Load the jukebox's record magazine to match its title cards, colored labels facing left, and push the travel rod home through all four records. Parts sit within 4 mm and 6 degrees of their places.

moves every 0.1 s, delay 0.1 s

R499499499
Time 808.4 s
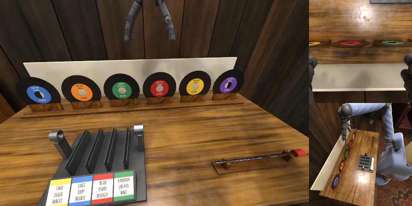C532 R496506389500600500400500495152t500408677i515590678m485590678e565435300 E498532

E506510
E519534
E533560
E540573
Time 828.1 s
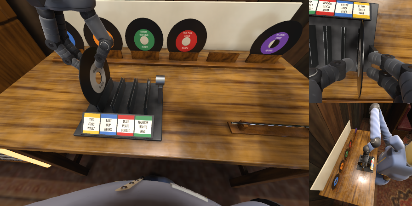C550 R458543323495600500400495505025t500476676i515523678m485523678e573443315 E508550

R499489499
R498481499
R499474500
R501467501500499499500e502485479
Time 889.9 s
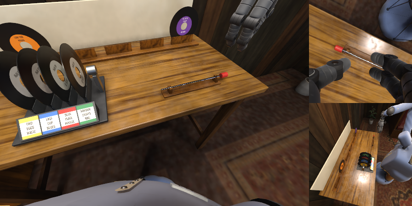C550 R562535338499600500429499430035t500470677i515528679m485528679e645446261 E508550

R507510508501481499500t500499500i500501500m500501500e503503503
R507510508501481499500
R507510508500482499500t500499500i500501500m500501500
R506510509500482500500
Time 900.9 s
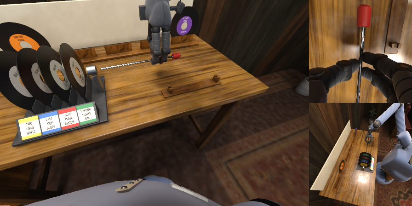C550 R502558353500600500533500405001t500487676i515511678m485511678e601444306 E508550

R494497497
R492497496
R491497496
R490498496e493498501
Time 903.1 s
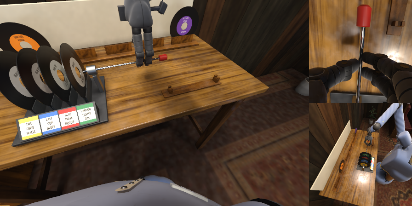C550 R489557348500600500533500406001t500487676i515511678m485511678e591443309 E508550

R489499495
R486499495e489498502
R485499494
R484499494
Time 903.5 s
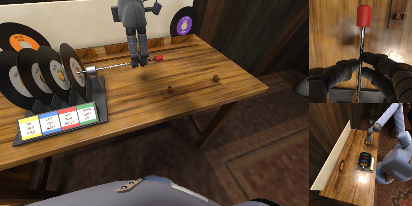C550 R485557347500600500533500406001t500487676i515511678m485511678e589443310 E508550

R483499494
R483499494
R483499494
R483499494
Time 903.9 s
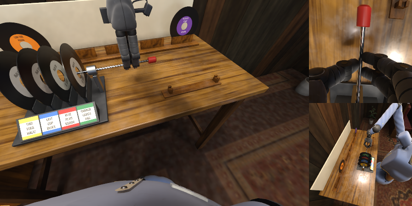C550 R477558344500600500533500406001t500487676i515511678m485511678e582442311 E508550

R483499494
R483499493
R483499493
R484499494e486499501
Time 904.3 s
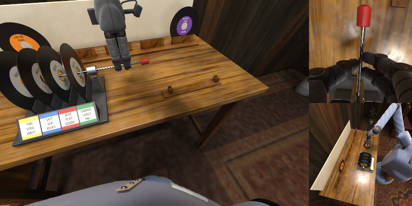C550 R471558342500600500533500406001t500487676i515511678m485511678e578442313 E508550

R484500494
R484499494
R484499494
R486499495
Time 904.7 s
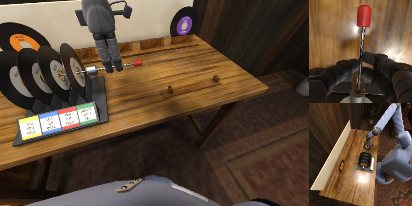C550 R465558340500600500533500406001t500487676i515511678m485511678e572442313 E508550

R488500495
R491500496
R494499497
hold
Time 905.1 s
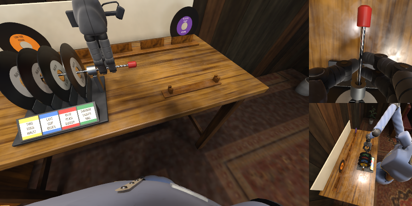C550 R461558338500600500533500406001t500487676i515511678m485511678e568442314 E508550

R498499499
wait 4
Rt500512495i500489496m500490496
Rt500501500i500499500m500499500
Rt500498500i500501500m500501500
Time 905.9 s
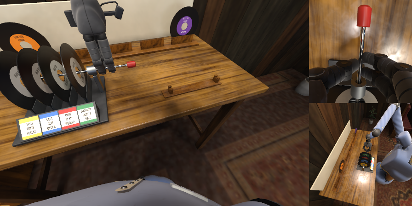C550 R460558338499600500533500406002t500487676i515512679m485511678e568442314 E508550

Rt500498500i500502500m500503500
Rt500497499i500503499m500503499
Rt500492500i500509499m500509500
Rt500484500i500516499m500516500
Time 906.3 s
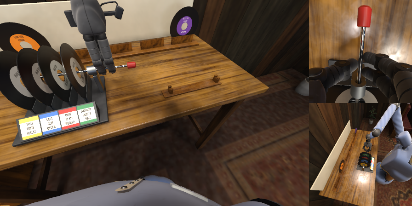C550 R460558338500600500533500406009t500483676i515515679m485514678e568442314 E508550

Rt500488501
Rt500493500
Ri500503500
hold
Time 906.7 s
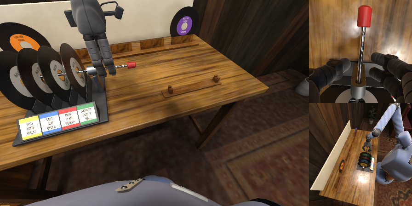C550 R460558338500600500533500406036t500470677i515529678m485528678e568442314 E508550

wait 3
R502500500
R505499501
R509499502
R513499502
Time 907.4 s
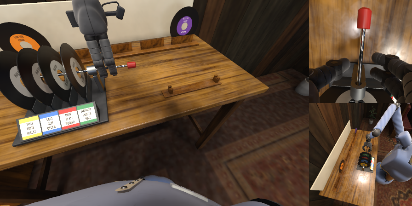C550 R462558338500600500533500406038t500469676i515529678m485529678e570442314 E508550

R518499504500500499500
R521499505e516499495
R522499506
R522499506
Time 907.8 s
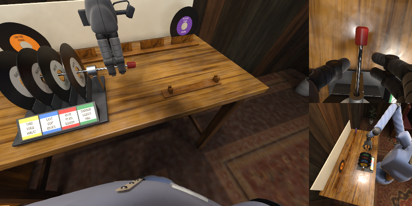C550 R470557341500600500533500406038t500469676i515529678m485529678e577442312 E508550

R522498506
R521498507
R521498507
R522499507e517499494
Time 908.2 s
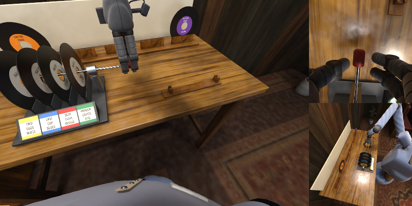C550 R480557344500600500533500406038t500469676i515529678m485529678e585443311 E508550

R522499508500501499500
R520499509t500504500i500496500m500495500
R515499511i500495500
R510499511t500504500m500494500
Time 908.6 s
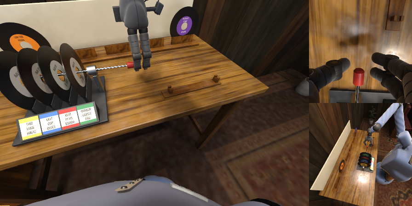C550 R488557348500600499533499405034t500471676i515528678m485527678e591443309 E508550

R504499509t500504500i500495500m500494500
R500499506t500504500i500495500m500494500
R499499503t500504500i500495500m500494500
Rt500504500i500495500m500494500
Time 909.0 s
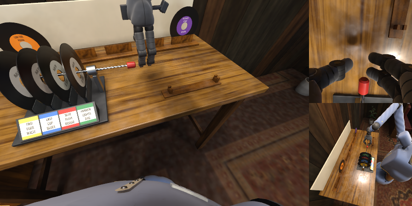C550 R490557351501600499533499405022t500476676i515522678m485520678e591443309 E508550

Rt500504500i500495500m500494500
Rt500504500i500495500m500494499
Rt500504500i500495500m500494499
Rt500504500i500495500m500495500
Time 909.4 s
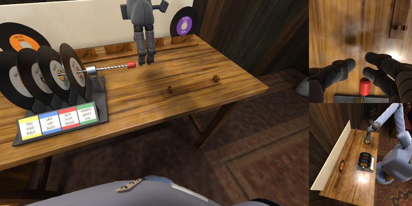C550 R491557351501600500532499405011t500481676i515516678m485513678e591443309 E508550

Rt500504500i500495500m500496500
Rt500504500i500495500m500496500
Rt500504500i500495500
Rt500504500i500496500
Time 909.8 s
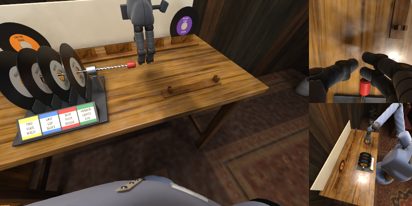C550 R491557351501600500532499405002t500485676i515511678m485509678e591443309 E508550

R497499499t500504500i500497500
R495499498t500502500i500499500
R493500497501499501500t500504498i500496498m500496498
R491500496t500512494i500489495m500489495
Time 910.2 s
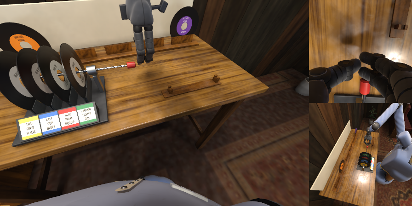C550 R489557351501600500533500405000t500490676i515507678m485507678e590443310 E508550

R490500496t500520489i500483492m500483492
R488499496t500521488i500483491m500483491
R487499495i500484492m500484492
R487499495e490499501
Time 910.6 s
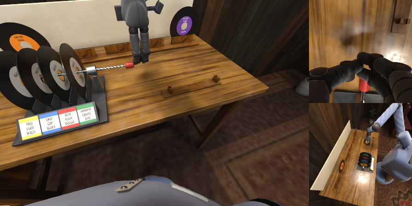C550 R485557350500600500533501406000t500494674i515503676m485503676e588443311 E508550

R487499495
R487499495
R487499495
R487499495
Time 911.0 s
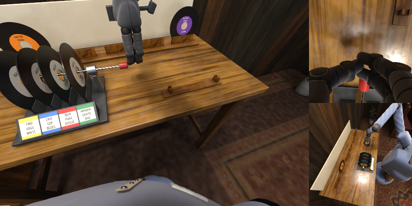C550 R481557348500600500533501406000t500494674i515502676m485502676e584442311 E508550

R487499495
R487500495
R489500496
R491499497
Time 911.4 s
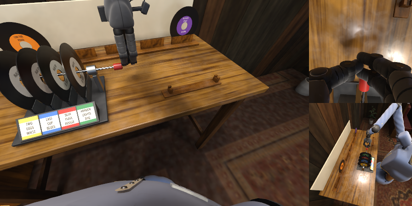C550 R476557346500600500533500406000t500494674i515502676m485502676e580442312 E508550

R493499497
R495500498
hold
hold
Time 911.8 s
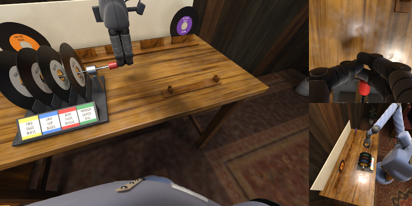C550 R474557346500600500533500406000t500494674i515502676m485502676e579442312 E508550

R499499499
hold
R498499499
R497499498
R496498498
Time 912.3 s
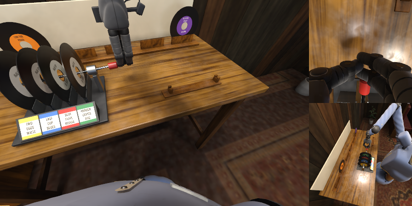C550 R474557346500600500533500406000t500494674i515502676m485502676e578442312 E508550

R494498497
R493499496
R492499495
R493499496
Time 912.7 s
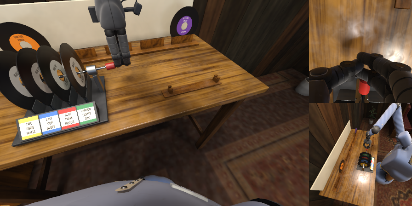C550 R471557344500600500533501406000t500494674i515502676m485502676e577442313 E508550

R494499497
R495499497
hold
hold
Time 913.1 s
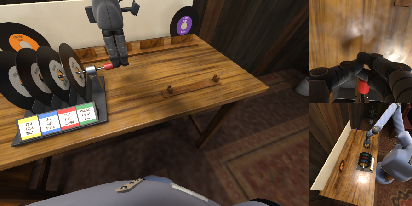C550 R470557344500600500533501406000t500494674i515502676m485502676e576442313 E508550

R496499499
R497499500
R499499500
R502499501499500500500t500519490
R503499501t500513493i500491495m500491495e503499499
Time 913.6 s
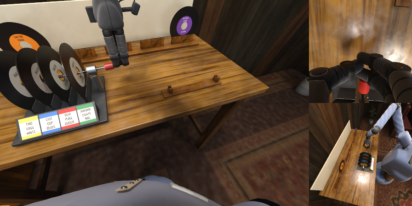C550 R471557344500600500533500406000t500494674i515502676m485502676e576442313 E508550

R504499501t500501499i500502499m500502499
R505499498t500485503i500516502m500516502
R505499496t500492503i500509502m500509502
R503499496t500486502i500514502m500515502
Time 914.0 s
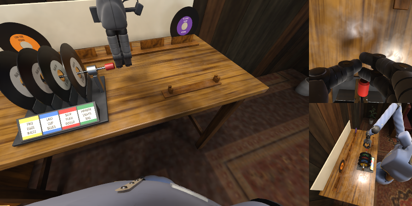C550 R473557344500600500533500406005t500485676i515513677m485512677e579442312 E508550

R500499496t500484501i500517501m500517501
R499500497t500485500i500516500m500516500
Rt500490500
hold
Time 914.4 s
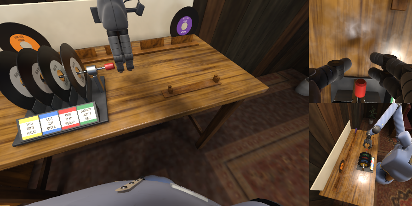C550 R474557343500600500533500406037t500469677i515529678m485529678e579442312 E508550

hold
R498499499
R496499498
R493499497
R490499496t500501500
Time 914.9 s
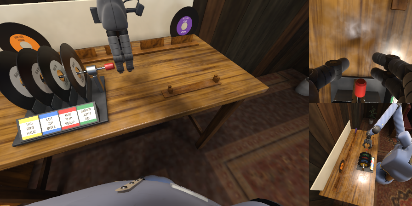C550 R473557343500600500533500406040t500468677i515530678m485530678e578442312 E508550

R488499495i500499500m500499500
R486499494i500500501m500501500
R485499493t500504499i500497500m500498500
R485499493t500501500i500499500m500499500
